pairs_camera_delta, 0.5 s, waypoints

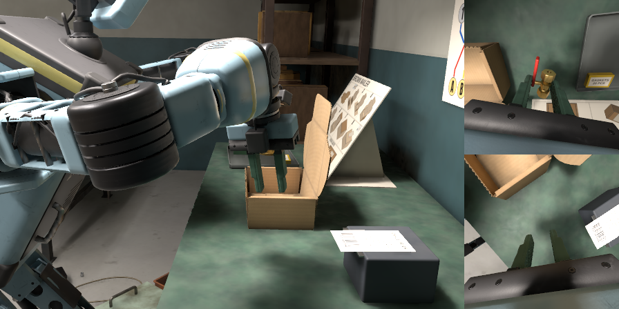R 68 52 793, 16 92 36, 93 -2 -37, 30. L 88 -43 1220, 13 96 23, 27 -26 93, 34. Base. Camera 1253, 1 -97 -26

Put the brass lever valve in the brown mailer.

R: position x=+0 y=+0 z=+0 rotation rx=+0.1 ry=+0.0 rz=+0.0 | L: position x=+26 y=+46 z=-138 rotation rx=-0.4 ry=-13.7 rz=-4.6 grip=-10 | base forward=+0 left=+0 turn_left=+0.0
